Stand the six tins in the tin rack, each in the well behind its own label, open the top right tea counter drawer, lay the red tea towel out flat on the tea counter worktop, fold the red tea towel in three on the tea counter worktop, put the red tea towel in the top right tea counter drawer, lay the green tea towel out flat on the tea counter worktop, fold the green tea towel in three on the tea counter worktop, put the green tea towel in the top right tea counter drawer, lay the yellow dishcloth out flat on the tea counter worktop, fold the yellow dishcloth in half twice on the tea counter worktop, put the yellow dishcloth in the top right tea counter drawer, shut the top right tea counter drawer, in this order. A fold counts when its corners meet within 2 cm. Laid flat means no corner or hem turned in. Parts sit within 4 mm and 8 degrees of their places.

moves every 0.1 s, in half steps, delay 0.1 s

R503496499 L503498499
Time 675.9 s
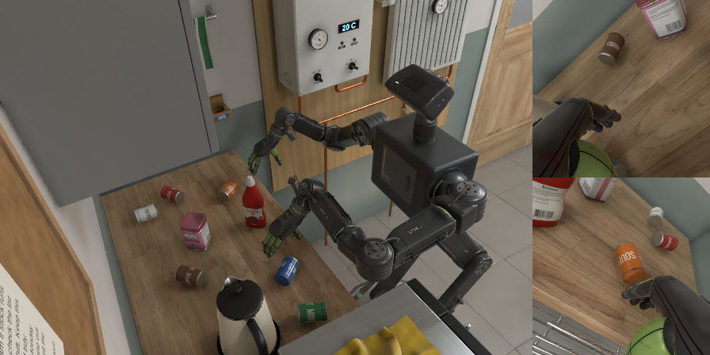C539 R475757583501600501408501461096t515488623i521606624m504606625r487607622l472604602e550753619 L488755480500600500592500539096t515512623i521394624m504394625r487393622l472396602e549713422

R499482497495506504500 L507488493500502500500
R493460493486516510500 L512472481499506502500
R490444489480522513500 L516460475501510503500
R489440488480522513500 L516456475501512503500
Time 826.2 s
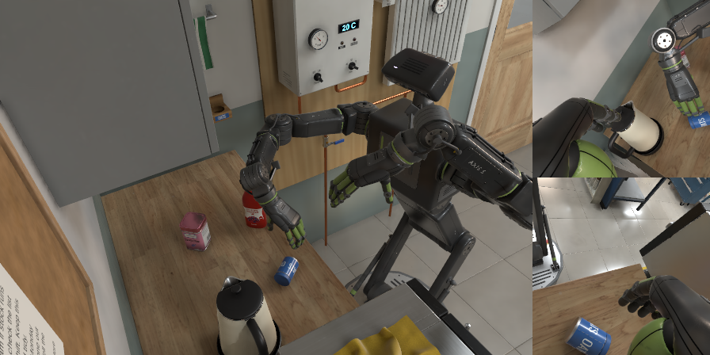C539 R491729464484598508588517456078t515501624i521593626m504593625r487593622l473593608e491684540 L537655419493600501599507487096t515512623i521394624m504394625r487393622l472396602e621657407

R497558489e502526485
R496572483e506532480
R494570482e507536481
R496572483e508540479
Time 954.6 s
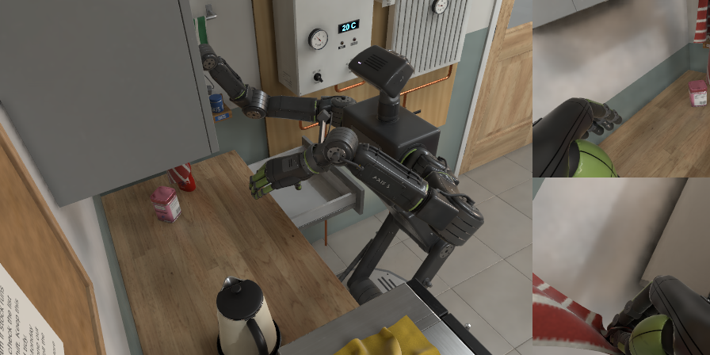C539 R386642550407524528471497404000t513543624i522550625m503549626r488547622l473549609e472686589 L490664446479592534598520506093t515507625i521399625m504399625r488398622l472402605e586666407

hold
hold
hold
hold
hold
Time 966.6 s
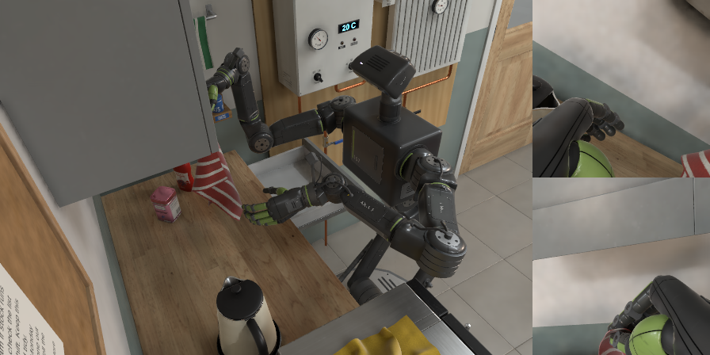C539 R439650509499558419407470479000t513542624i521550626m504549627r488547622l472549609e474704560 L475691464426534559563501578073t515497624i521409625m504409625r488408621l472408608e579686403

hold
hold
hold
hold
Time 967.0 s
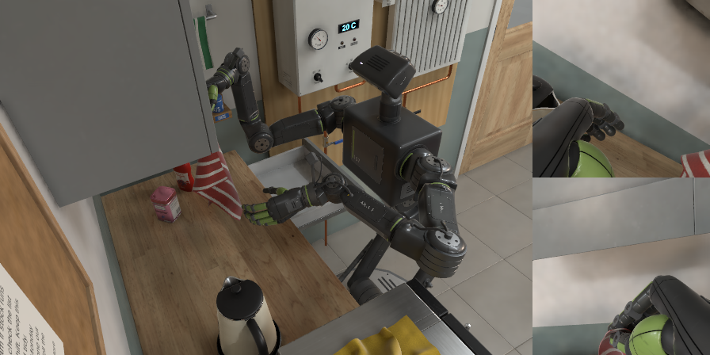C539 R439650509499558419407470479000t514542624i521550626m504549627r488547622l472549609e474704560 L475691464426534559563501578073t515497624i521409625m504409625r488408621l472408608e579686403

hold
L491500525502494504500t500499500i500501500r499503500l500502501
L481502549504488505500t501490500i500505500m500503500r499506500l500505502
L475504562502484504500t500495500m500505500r500505500l500505501
R500498504498500499500 L475502562502484504500t500496500i500505500m500505500r500505500l500506501e408526537
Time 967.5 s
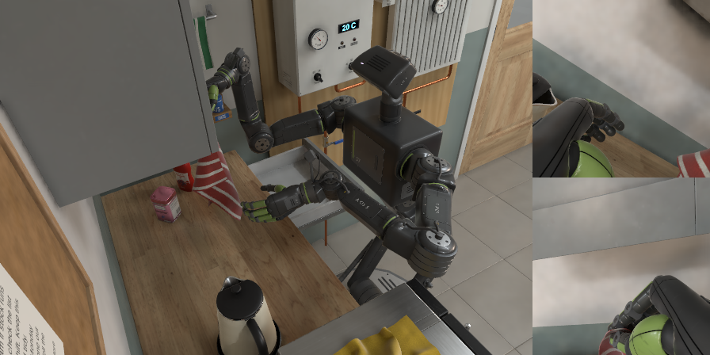C539 R439650508499558419407470480000t514542624i521550626m504549627r488547622l472549609e474704560 L472692470423532555558500582065t515492624i521413625m504411625r487413621l472411609e567687407

L478502562503484507500t500497500i500505500m500505500r500505500l500504500e406552545
L480504558503484507500t500496500i500505500m500505500r500505500l500504500e409556552
L478502557504484505500t500496500i500505500m500505500r500505500l500504500e413552564
L477504559502484504500t500496500i500505500m500505500r500505500l500504500e418558571
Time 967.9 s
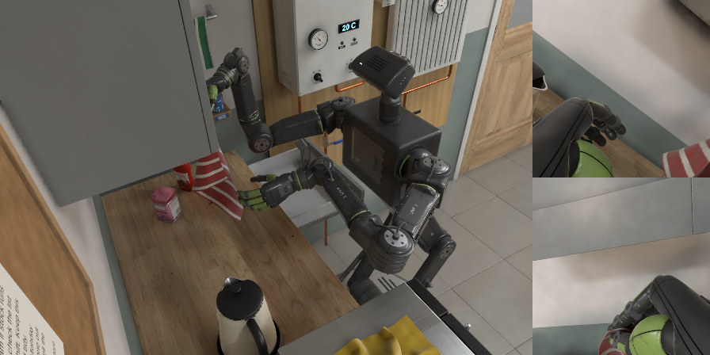C539 R439650509499558418407470480000t513542624i521550626m504549627r488547622l472549609e474704560 L466693482415528546548501588055t515488624i521419625m504417625r487419621l472417609e548697418

R503498502 L477504559501484506500t500496500i500505500m500505500r500505500l500504500e425562578
L481504554503486507500t500496500i500504500m500505500e440554573
L489500533502492504500t500495500i500503500m500502500e467532545
L500498512t501483497i500509499m500505499
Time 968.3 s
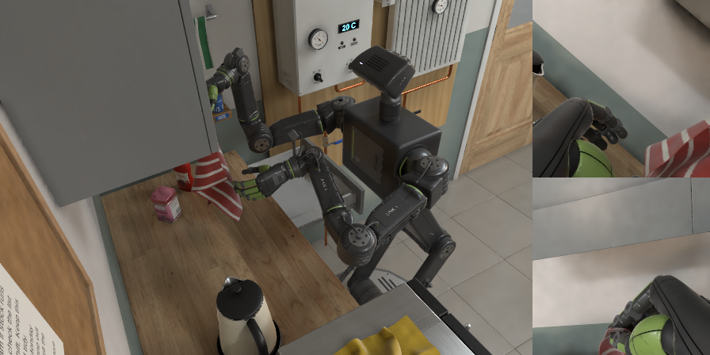C539 R439650509499558418407470480000t514542624i521550626m504549627r488547622l472549609e474704560 L461694494410524537538500592044t515483624i521424625m504424625r487424621l472422609e536707433

Lt500495499i500503499m500502499
Lt499504500i500498500m499500500
Lm500499501
hold
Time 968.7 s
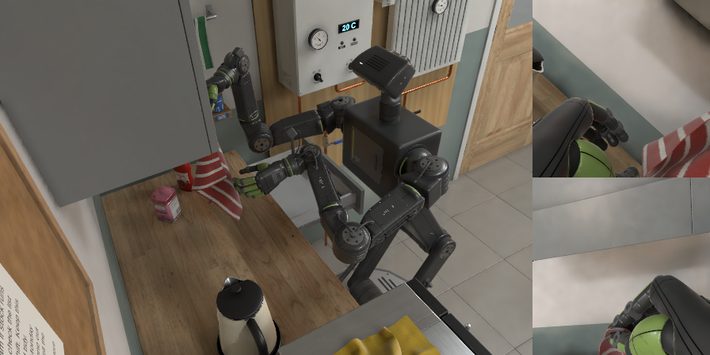C539 R439650509499558418407470480000t514542624i521550626m504549627r488547622l472549609e474704560 L461694494410524537538500593034t515476623i521428625m504426625r487424621l472422609e536708433

L503498499
hold
hold
hold
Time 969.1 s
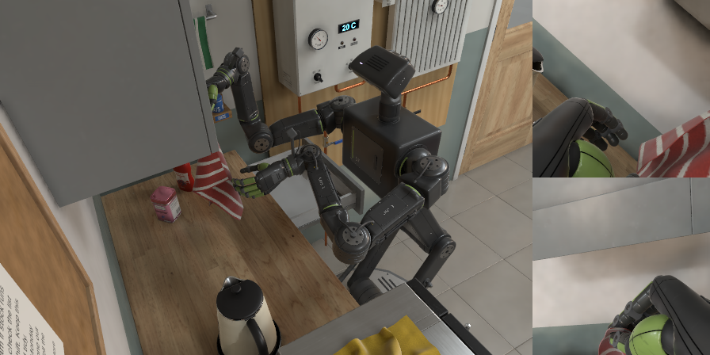C539 R439650509499558418407470480000t514542624i521550626m504549627r488547622l472549609e474704560 L461694494410524537538500593041t515481624i521425625m504425626r487424621l472422609e536708433

hold
L501498498
hold
hold
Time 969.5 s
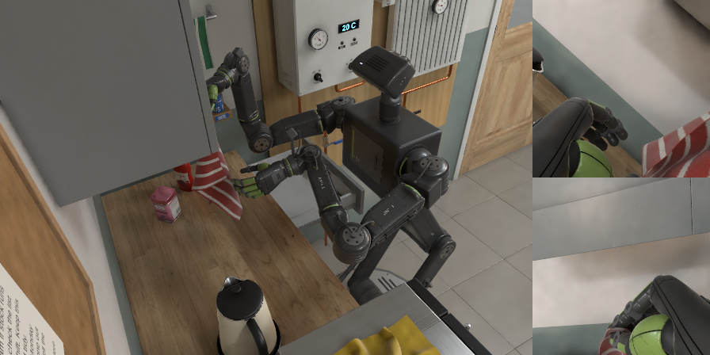C539 R439650509499558418407470480000t514542624i521550626m504549627r488547622l472549609e474704560 L461694494410524537538500593041t515481624i521425625m504425626r487424621l472422609e536708433

hold
hold
hold
hold
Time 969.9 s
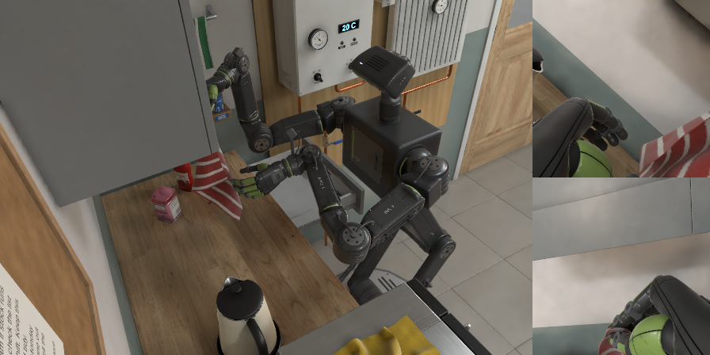C539 R439650509499558418407470480000t514542624i521550626m504549627r488547622l472549609e474704560 L461694494410524537538500593041t515481624i521425625m504425626r487424621l472422609e536708433

hold
hold
hold
hold
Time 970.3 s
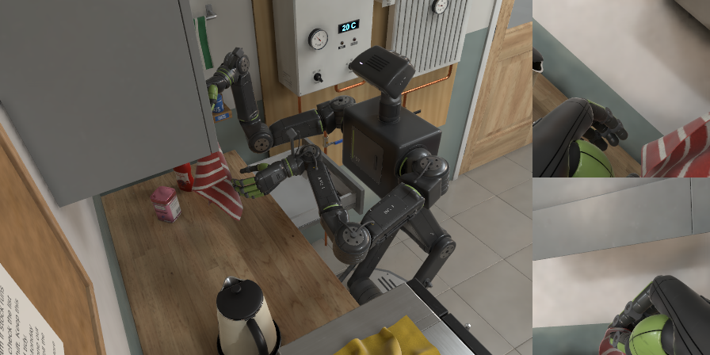C539 R439650509499558418407470480000t514542624i521550626m504549627r488547622l472549609e474704560 L461694494410524537538500593041t515481624i521425625m504425626r487424621l472422609e536708433

hold
hold
hold
hold
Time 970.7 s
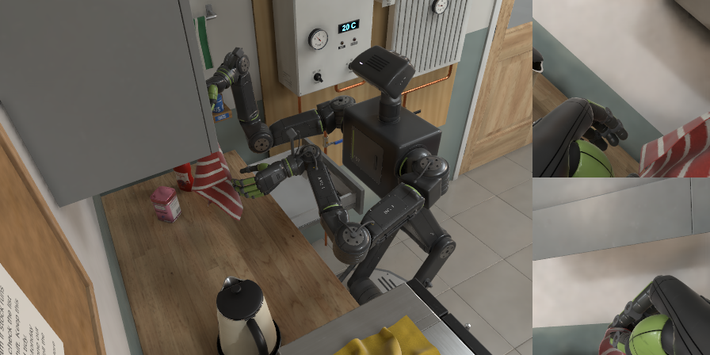C539 R439650509499558418407470480000t514542624i521550626m504549627r488547622l472549609e474704560 L461694494410524537538500593041t515481624i521425625m504425626r487424621l472422609e536708433

hold
hold
hold
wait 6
L493502512502498501500l500501500
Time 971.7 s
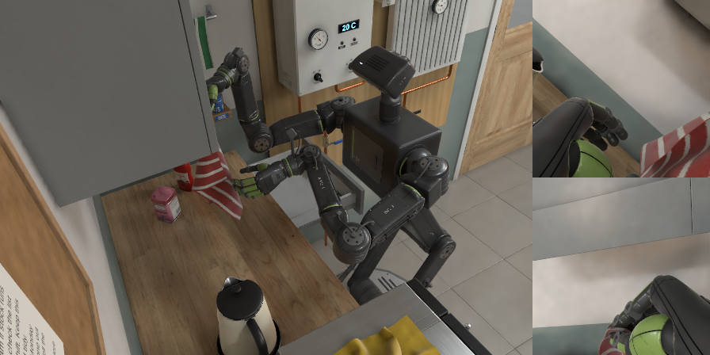C539 R439650509499558418407470480000t514542624i521550626m504549627r488547622l472549609e474704560 L461694494410524537538500593041t515481624i521425625m504425626r487424621l472422609e536708433

L480506525t501499500m500501499r500501500
L471510527500496500500
L471508520499496502500r500502500l500502500
L471508513501496503500t500494500i500503500m500501500
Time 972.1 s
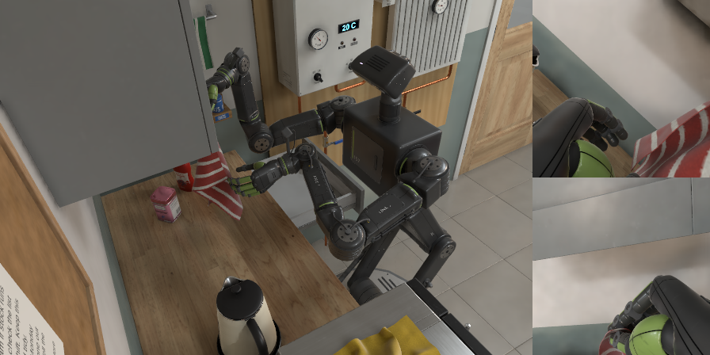C539 R439650509499558418407470480000t514542624i521550626m504549627r488547622l472549609e474704560 L455695498409523535536500593040t515481624i521425625m504426625r487425621l472423609e532709439

L471506505502496504500t500498500m500502500r500502500l500502500e490500515
L469504497502496504500t500490499i500505500
L469502493501496503500t500501500i501500500m500499500
L480502494i500499500m500500501
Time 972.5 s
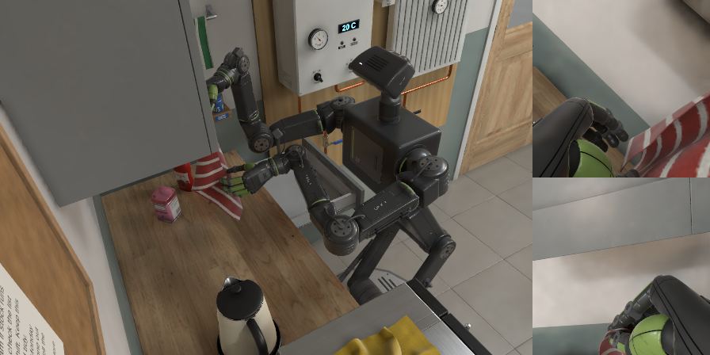C539 R439650509499558418407470480000t514542624i521550626m504549627r488547622l472549609e474704560 L448697499408521532533500594030t515474624i521430625m504428625r487427621l472425609e530709442

L495500497500498500500
hold
hold
hold
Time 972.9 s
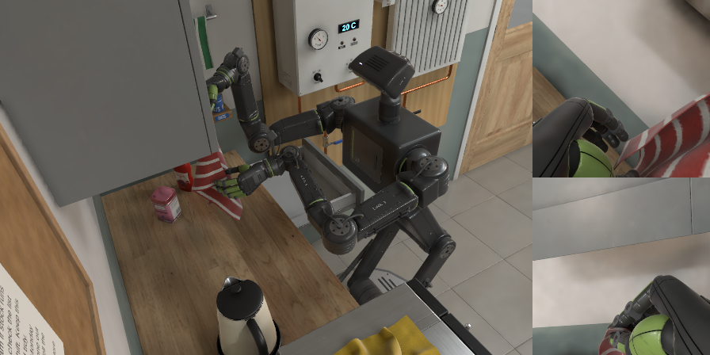C539 R439650509499558418407470480000t514542624i521550626m504549627r488547622l472549609e474704560 L446697498407521531532500595035t515478624i521428625m504428626r487427621l472425609e530709443

hold
hold
L506496499
hold
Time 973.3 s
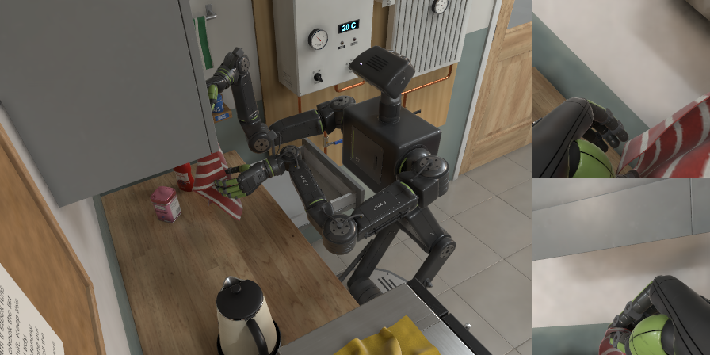C539 R439650509499558418407470480000t514542624i521550626m504549627r488547622l472549609e474704560 L446697498407521531532500595035t515478624i521428625m504428626r487427621l472425609e530709443

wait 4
L503498499
hold
hold
hold
Lm500502499r500501500
Lt500496500i500504500m500506499r500505500l500504500
Lm500505500
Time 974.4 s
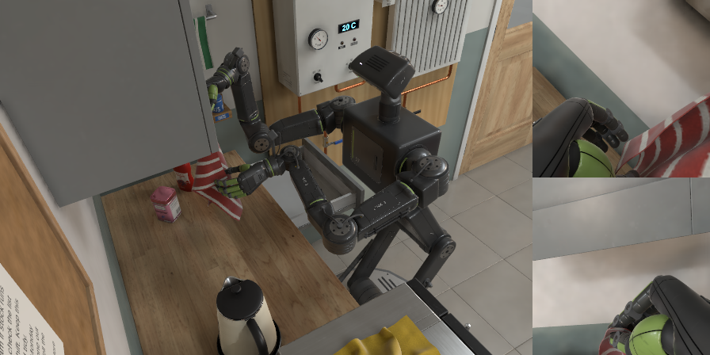C539 R439650509499558418407470480000t514542624i521550626m504549627r488547622l472549609e474704560 L446697498407521531532500595034t515478624i521428625m504429625r487428621l472425609e530709443

Li500504500m500504500r500505500l500505500
Lt500497500i500504500m500504500r500505500l500505500
Li500504500m500505500r500505500l500505500
Lt500497500i500504500m500504500r500505500l500506500
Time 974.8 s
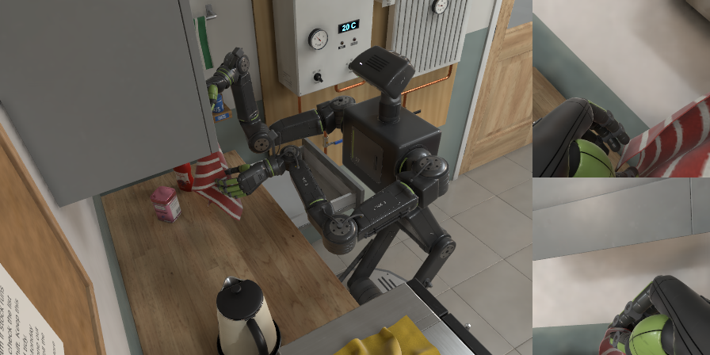C539 R439650509499558418407470480000t514542624i521550626m504549627r488547622l472549609e474704560 L446697498407521531532500595024t515473624i521434625m504435625r487435621l472432609e530709443

Lt500497500i500504500m500505500r500505500l501506500
Lt500497500i500504500m500505500r500505500l501506500
Lt500497500i500505500m500505500r500505500l500506500
Lt500496500i500505500m500505500r500505500l500506500
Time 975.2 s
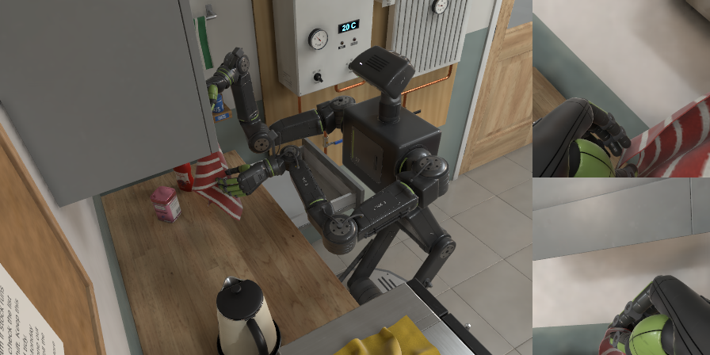C539 R439650509499558418407470480000t514542624i521550626m504549627r488547622l472549609e474704560 L446697498407521531532500595015t516470624i521439625m504442625r487441621l473439610e530709443

Lt499496500i500505500m500505500r500505500l500506500
Lt499496500i500505500m500505500r500505500l500505500
Lt500496500i500505500m500504500r500504500
Lt500496500i500505500
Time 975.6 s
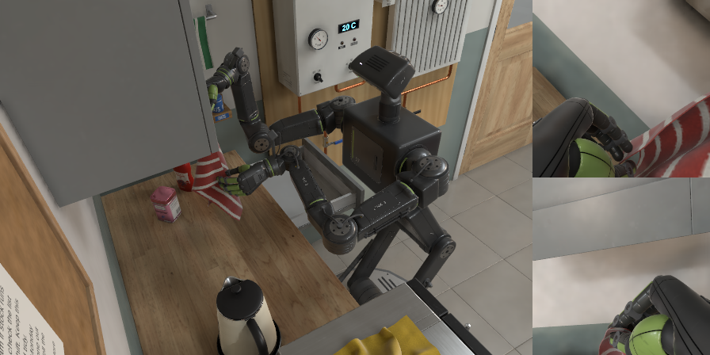C539 R439650509499558418407470480000t514542624i521550626m504549627r488547622l472549609e474704560 L446697498407521531532500595004t515465624i521445626m504448625r487448622l472447610e530709443

Lt500496500i500505499m500505500r500505500l500503500
Lt500496500i500506499l500504500
Lt500495500
Lt500494500
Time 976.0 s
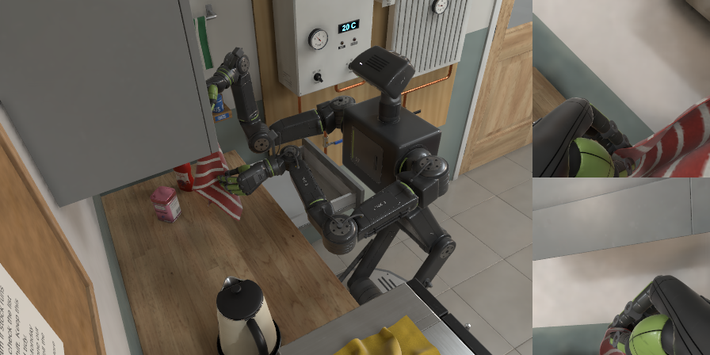C539 R439650509499558418407470480000t514542624i521550626m504549627r488547622l472549609e474704560 L446697498407521531532500595000t515463625i521449626m504452626r487453622l472450610e530709443

Li500502499
Lt501485495i499509497m500505498
Lt503472487i498517493m500509495
Lt505463480i497523489m501511493
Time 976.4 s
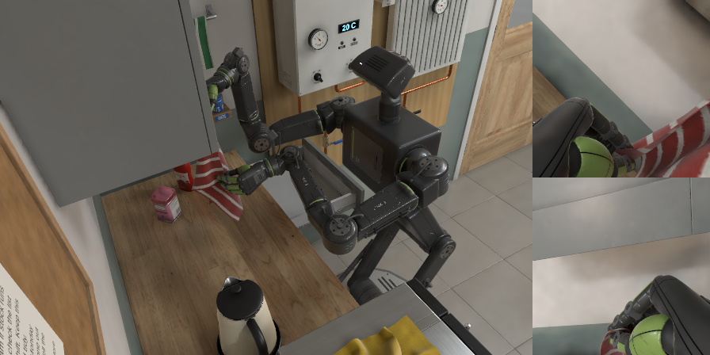C539 R439650509499558418407470480000t514542624i521550626m504549627r488547622l472549609e474704560 L446697498407521531532500595000t515461625i521449626m504453626r487453622l472451610e530709443

hold
Lm502508495
hold
R502498497 L503496495498500499500m500510494
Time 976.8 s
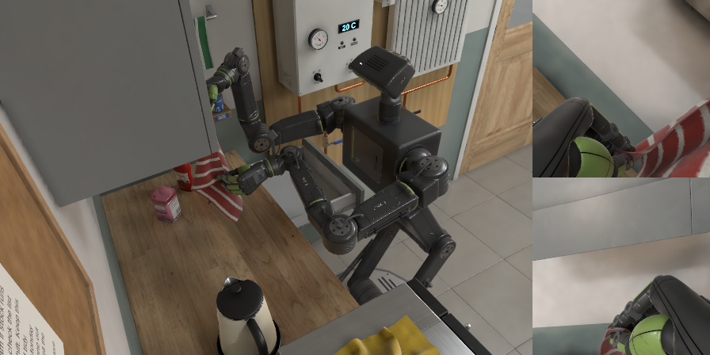C539 R439650509499558418407470480000t514542624i521550626m504549627r488547622l472549609e474704560 L446697498407521531532500595000t516458624i522450626m507453625r487453622l472451610e530709443

R499502494501498503500 L502496485494502499500m498510494
R495504492501498506500 L501494475489502495500
R491504492503498507500 L500494469485502493500
R489506491503498507500 L498492468483504494500e514476471
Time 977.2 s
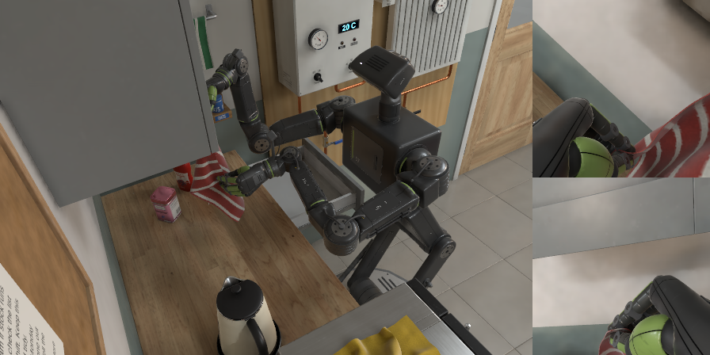C539 R438651508499558419408468478000t514542624i521550626m504549627r488547622l472549609e474705561 L446697495408525531533505594000t515458624i522450626m503454624r487453622l472451610e531707439

R487508490503500507500 L498490466483504494500
R487508490502500508500 L499488464481504493500
R486506489502498508500 L498486461479504492500
R485508486502498508500 L497488460478504491500
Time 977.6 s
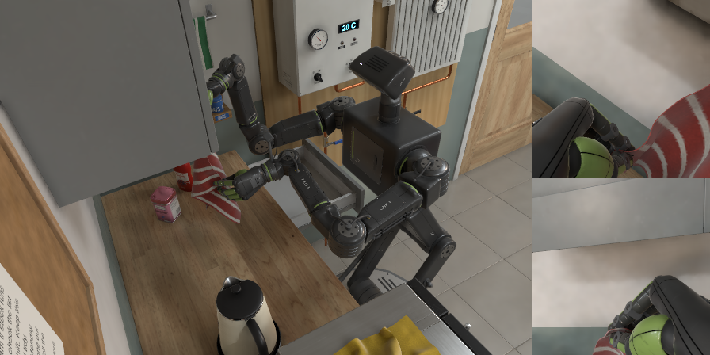C539 R434653506496560420410464477000t514542624i521550626m504549627r488547622l472549609e474707561 L445696487411534529536516592000t515458624i522450626m503454624r487453622l472451610e535702433

R485510486504498509500 L497486460478504491500
R484510488504498509500 L495484459476504490500
R482510487504498509500 L493482458476504490500e517466477
R482510487503498511500e501504498 L494480461476506490500t505467482e518464478
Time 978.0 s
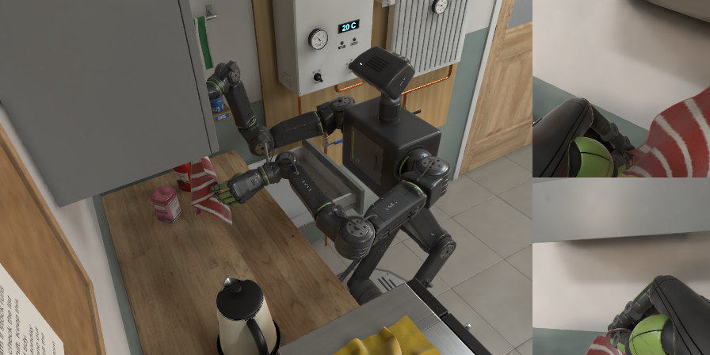C539 R430656503494562422413459474000t513542624i521550626m504549627r488547622l472549609e474708561 L443693479414545525541529587000t515457624i522450626m503454624r487453622l472451610e538696428

R482510487503498511500e503508495 L494478461474506489500e519466481
R481512486503498511500 L492478460474506489500e517468485
R481510486503498511500 L491478461473506490500
R481512486504498509500 L491476461473504490500
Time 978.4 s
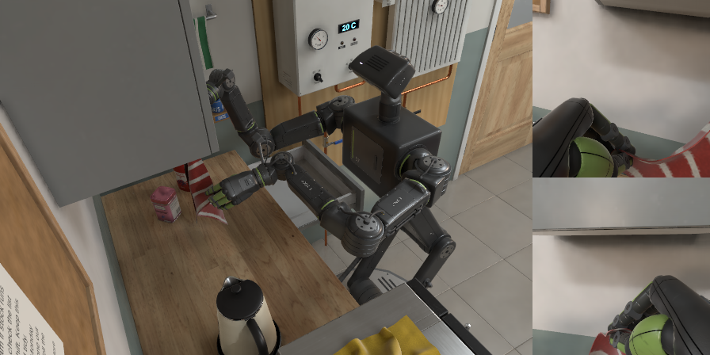C539 R425659501491563423417453472000t513542624i521550626m504549627r488547622l472549609e474710560 L441690470420556519547541578000t515457624i522450626m503454624r487453622l472451610e542689424

R482510487504498509500 L490474463472504488500
R481512486503496511500 L489474465472506488500
R481510486503496511500 L488474467473506490500
R481512486504498509500 L488474467473504490500
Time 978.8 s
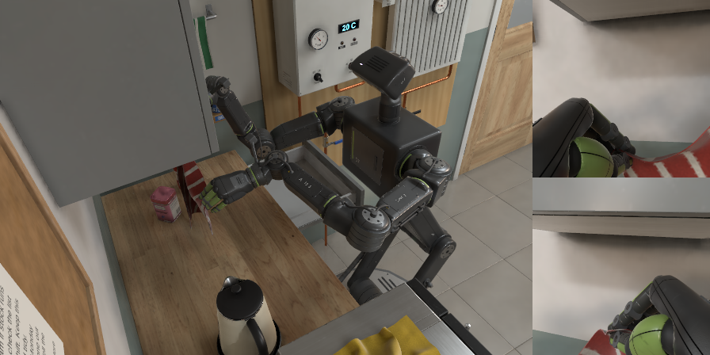C539 R420662497488564424421447468000t513542624i521550626m504549627r488547622l472549609e475711560 L438685462425566509554552566000t514457624i522450626m503454624r487453622l472451610e544683424

R482510487503498511500 L489472469474504489500e505468503
R482510487503498511500 L488470474476506490500e503466507
R483510489504498509500 L487472475475506491500
R483510489504498509500 L487476475475504491500
